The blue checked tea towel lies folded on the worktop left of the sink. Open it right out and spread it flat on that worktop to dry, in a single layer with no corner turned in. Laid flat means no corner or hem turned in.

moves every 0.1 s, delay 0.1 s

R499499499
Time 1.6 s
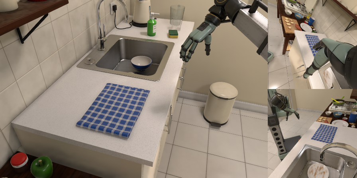C537 R566605452500600500411500454096t515488623i521606624m504606625r487607622e597561445

R498500498500501500500
R495501498500503500500
R490503497500508500500
R485506496500513500500
R479509495500518500500
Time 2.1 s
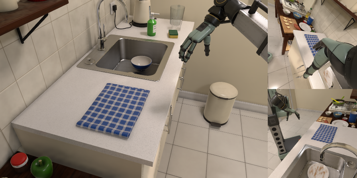C537 R565606452500600500409500458096t515488623i521606624m504606625r487607622e597561444

R474511494500522500500
R471513494500525500500
R469513493501527500500
R469514493501528500500
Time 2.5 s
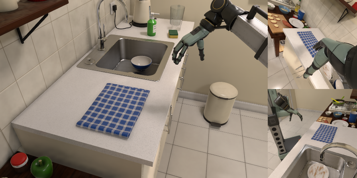C537 R558610451500600499402500480096t515488623i521606624m504606625r487607622e594564438

R469513493501527500500
R469514493501527501500
R469514493501527501500
R469514493500527501500
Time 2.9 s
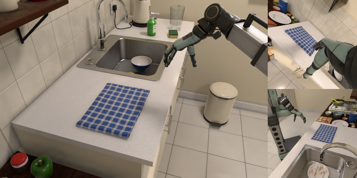C537 R548614449500600500400500509096t515488623i521606624m504606625r487607622e588568429

R468513493500528500500
R468513493500527500500
R468514493501527500500
R469514493501527500500
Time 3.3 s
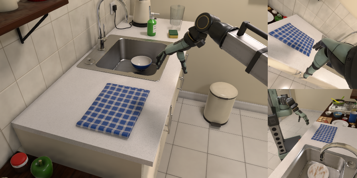C537 R539619447500600499407501538096t515488623i521606624m504606625r487607622e580572420

R469514493501527500500
R469513493501528501500
R468513493501528501500
R468514493501527501500
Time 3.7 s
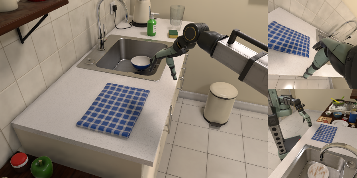C537 R530623445500600500422500563096t515488623i521606624m504606625r487607622e570576412

R468514493500527500500
R469513493500527500500
R469513493500528500500
R469514493501528500500
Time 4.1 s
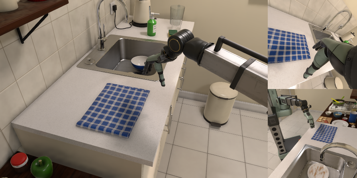C537 R520628443500600500443500582096t515488623i521606624m504606625r487607622e558579406

R469514493501527500500
R468514493501527500500
R469514493500527500500
R468514494500528500500
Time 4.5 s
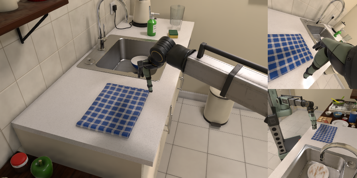C537 R511632441500600500470500595096t515488623i521606624m504606625r487607622e544583401

R469513494500528500500
R468513494501528500500
R469514493501527500500
R469514494501527500500
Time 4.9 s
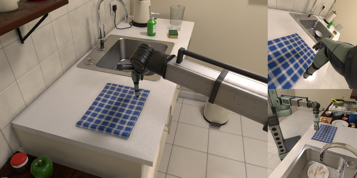C537 R501637440500600500499500600096t515488623i521606624m504606625r487607622e528587398

R469514493500527500500
R469513494500527500500
R469514493500527500500
R470514494500527500500
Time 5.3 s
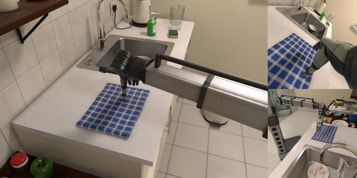C537 R492641438500600500527500596096t515488623i521606624m504606625r487607622e512591397

R471515494500525500500
R475516495500522500500
R480518496500517499500
R486520496500512499500
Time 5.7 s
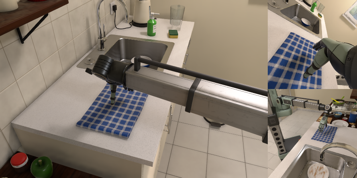C537 R484646436500600501551500586096t515488623i521606624m504606625r487607622e496595398

R492522498
R496522499
R499521499
R500518499
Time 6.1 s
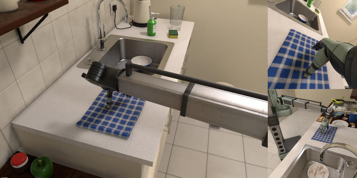C537 R481653436501600500558499581096t515488623i521606624m504606625r487607622e490601399

R500513499
R500508499
hold
hold
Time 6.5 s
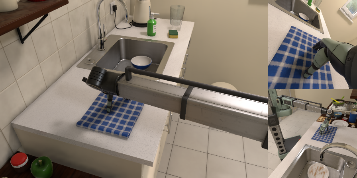C537 R481657436501600500558499581096t515488623i521606624m504606625r487607622e490605399

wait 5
R499498499
hold
hold
hold
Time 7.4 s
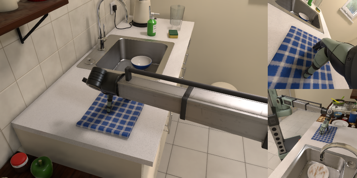C537 R481657435501600500558499581096t515488623i521606624m504606625r487607622e489605399

hold
R499499499500498500500
R497500499500496500500
R494500500500491500500
R491500500500486500500
R488500500500481500500
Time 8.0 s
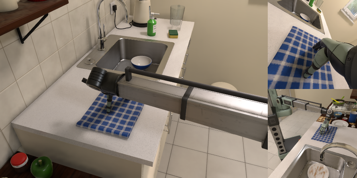C537 R480657435501600500555499583096t515488623i521606624m504606625r487607622e490605398

R486499499500477501500
R485499499500475501500
R484499499500474501500
R484499499501474500500
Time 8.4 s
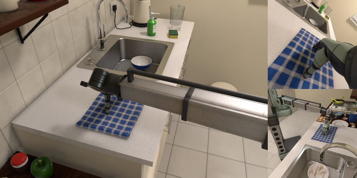C537 R476658436500600500536500593096t515488623i521606624m504606625r487607622e492605397

R484499500501474500500
R484499500500474500500
R484499500500474500500
R484499500500474501500
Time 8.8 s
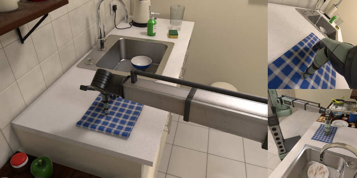C537 R471658436501600501509499600096t515488623i521606624m504606625r487607622e494605396

R484499500500474501500
R485499499500474501500
R484499499500474500500
R484499499500474500500
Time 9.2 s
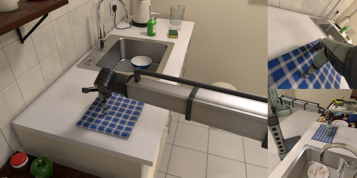C537 R466658436500600500481500598096t515488623i521606624m504606625r487607622e497605397

R484499500500474500500
R484499500500474501500
R484499500500474501500
R484499500500474501500
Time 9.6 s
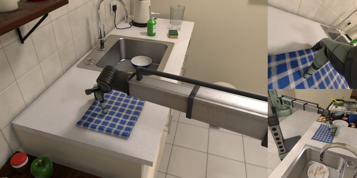C537 R461658436500600500455500589096t515488623i521606624m504606625r487607622e499605400

R484499500500474501500
R484499500500474500500
R484499500500474500500
R484499500500474500500
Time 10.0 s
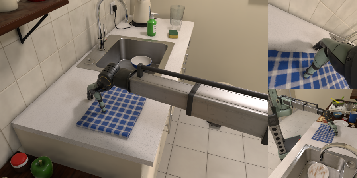C537 R457658436500600500432500573096t515488623i521606624m504606625r487607622e499605405

R484499500500474501500
R484499500500474501500
R484499499500474501500
R484499500500474500500
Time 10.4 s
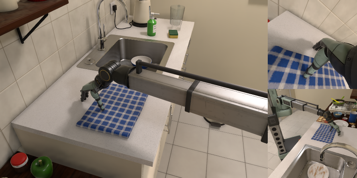C537 R452658436500600500416500555096t515488623i521606624m504606625r487607622e498605411

R484499500500474500500
R485499500500476500500
R486499500500478500500
R490499499500483500500
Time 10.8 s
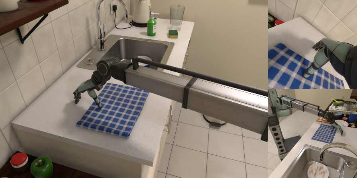C537 R447658436500600500404500527096t515488623i521606624m504606625r487607622e495605418

R492499499500488500500
R496499499500493500500
hold
hold
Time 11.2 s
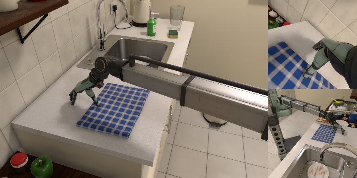C537 R444658436500600500401500512096t515488623i521606624m504606625r487607622e492605422

hold
hold
R500496499500502500500
R500492499500504500500
R502487499500509500500
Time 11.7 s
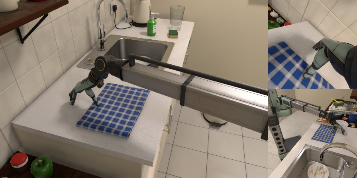C537 R444657436500600500401500510096t515488623i521606624m504606625r487607622e492605422

R504483499500514500500
R508484499500519500500
R511486499500523500500
R515491499500525500500
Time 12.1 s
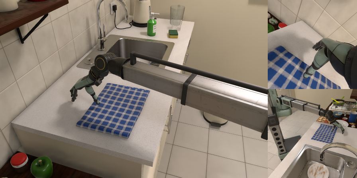C537 R445653436500600500403500525096t515488623i521606624m504606625r487607622e493602419

R517495499501526500500
R518498499501527500500
R518499499501527500500
R518499499500527500500
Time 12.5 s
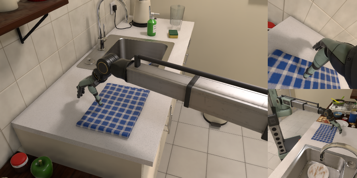C537 R451651436500600500414500551096t515488623i521606624m504606625r487607622e497600412

R518499499500527500500
R518499499500527500500
R518499499501528500500
R518499499501528500500
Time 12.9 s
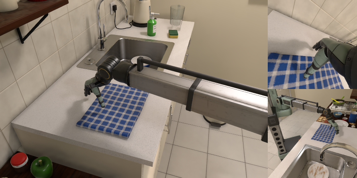C537 R456651436500600500432500573096t515488623i521606624m504606625r487607622e499600406

R519499499501528500500
R518499499500527500500
R519499499500527500500
R518499499500527500500
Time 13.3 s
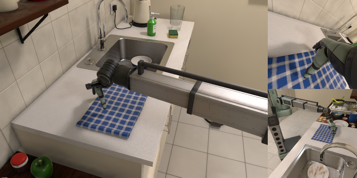C537 R462651436499600500456500590096t515488623i521606624m504606625r487607622e499600401

R519499499500527499500
R518499499501527499500
R518499499500527499500
R518499499501527500500
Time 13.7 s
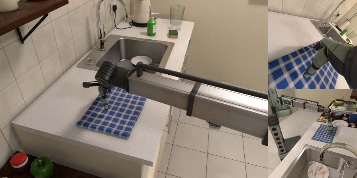C537 R468651436500600500483500599096t515488623i521606624m504606625r487607622e498600397

R518499499500527500500
R519499499500528500500
R518500499500527499500
R517501499500527499500
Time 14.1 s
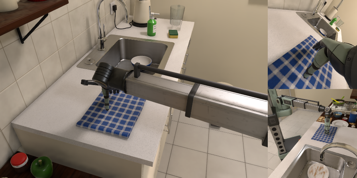C537 R473651436499600500513500599096t515488623i521606624m504606625r487607622e496600396

R516503499500525499500
R513506499500523499500
R510510500500519500500
R506514500500515500500
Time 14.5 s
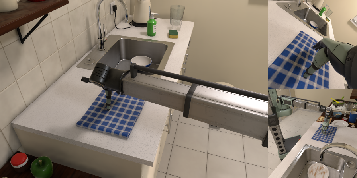C537 R478653436500600500538500592096t515488623i521606624m504606625r487607622e494601397

R503516500500512500500
R501514499500508499500
R500510499500505499500
R500506499500503500500
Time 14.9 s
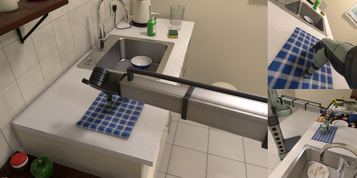C537 R479657436500600500550500587096t515488623i521606624m504606625r487607622e491605398

hold
hold
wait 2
R499501499500498500500
R497501499500495500500
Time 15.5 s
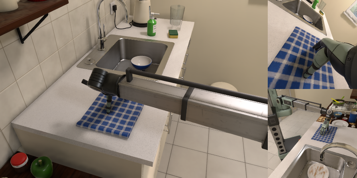C537 R479658436500600501551499586096t515488623i521606624m504607625r487607622e490606398

R494501499500491500500
R491501498499486500500
R489501498499482500500
R487501498499478500500
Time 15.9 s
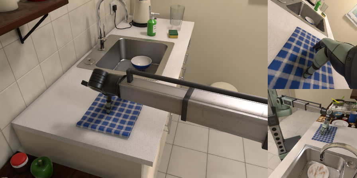C537 R478658436501600501545499589096t515488623i521606624m503607625r487607622e491606397

R486501498500476501500
R485501498500474501500m501498501
R485501497500474501500
R484501497500474500500
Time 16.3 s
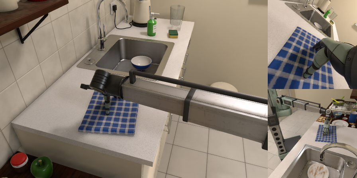C537 R475658436501600501527499596096t515488623i521606624m503607625r487607622e493606396

R485501497499474500500
R484501498499474501500
R485501498499474501500
R485501498500474501500t500499500m502498501
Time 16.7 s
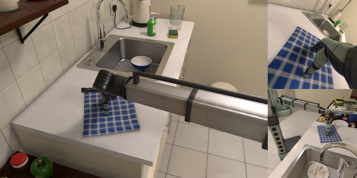C537 R470658435501600501497499600096t515488623i521606624m503607625r487607622e496606395

R485501498500474500500
R485501498499474500500
R484501498499474500500
R484501498499474501500
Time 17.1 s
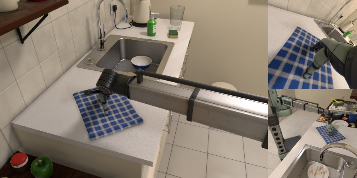C537 R466658435500600501471499596096t515487623i521606624m504606626r487607622e499606397

R484501497499474501500m501499500
R485501498499474501500t500501500
R485501498499474500500
R485501498499474500500
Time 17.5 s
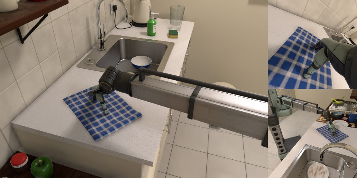C537 R461658434500600501447499585096t515487623i521606624m504606625r487607622e501606400

R485501498500474500500
R485501497500474500500m501500500
R484501498499474500500
R485501498499474500500
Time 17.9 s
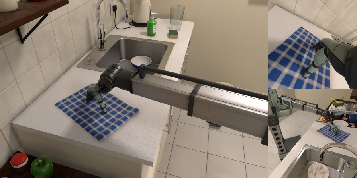C537 R457658434500600501426499567096t515488623i521606624m504605625r487607622e501606404

R484501498499474500500m501501500
R485501498499474500500
R484501498499474500500
R485501498499474500500
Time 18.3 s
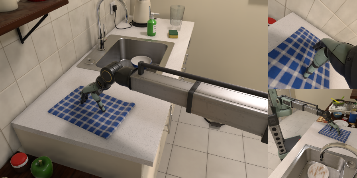C537 R453658433499600501411499546096t515488623i521606624m504606625r487607622e500606410

R486501498500476500500m501501501
R487501498500479500500
R490501498500483500500
R492501498499488500500
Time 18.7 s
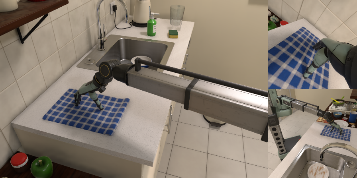C537 R448658433499600501402499522096t515488623i521606624m504607625r487607622e497606416

R495501498499492499500
hold
Rt499500500
hold
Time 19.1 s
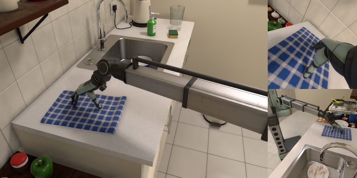C537 R447658433499600500401499512096t516488623i521606624m504607626r487607622e496606419

Rm501500500
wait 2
R501501499500498500500
R502502500500497500500
R506502500500493500500m500499500
R508501500500490500500
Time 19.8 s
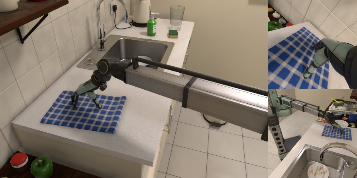C537 R447658433499600500401499510096t515488623i521606624m504607625r487607622e496606419

R511501501500488500500
R513501502500487500500
R513501502500486500500m501498500
R512501501500486500500m501497500
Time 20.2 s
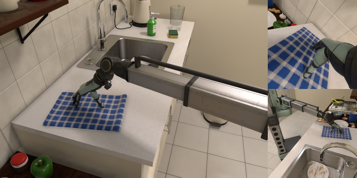C537 R450658433498600500400498500096t515488623i521606624m504608625r487607622e498606422

R510501501500488500500
R508501501500491500500m500498501
Rm500498501
Rt500499499
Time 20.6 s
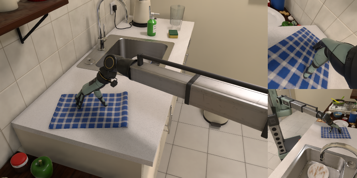C537 R453658434498600500401498487096t515488623i521606624m504606625r487607622e500606426

Rt500498499
Rt500497498
Rt499496498
hold
Rt500506502i500498501m500497501r500498500
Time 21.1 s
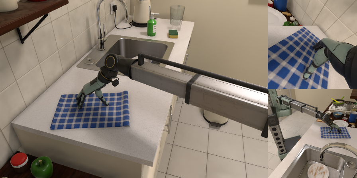C537 R453658434498600499401498485096t515485621i521606624m504607625r487607622e501607427

R500497499t500512503i500495501m500494500r500495500
R500493499t500515503i500492501m500491500r500492500
R498487498t500515502i500491500m500488500r500490500
R496481496500501499500i500490500m500488500r500489500
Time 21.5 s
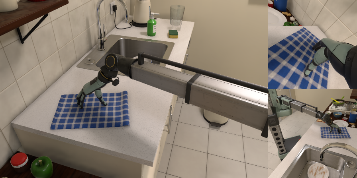C537 R454658434498600499401498485089t515496623i521599625m504600625r488600622e501606427

R493480493500502500500i500490500m500489500r500489500
R489481489500504500500t500501499i500490500m500489500r500489500
R485487486501505500500t500500498i500489500m500489500r500489500
R482493483500506500500t500504499i500489500m500489500r500489500
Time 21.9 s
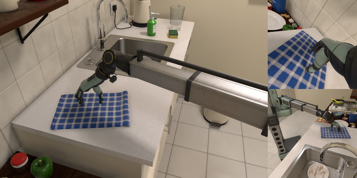C537 R451652432498600499401498487067t515504625i521586625m504586625r488586622e500601425

R480497481500506500500t500508500i500495500m500495500r500495500
R479499480500507500500t500510500i500495500m500495500r500495500
R479499480500507500500t500511500i500497500
R479499479500507500500t501511499i500492499m500496499
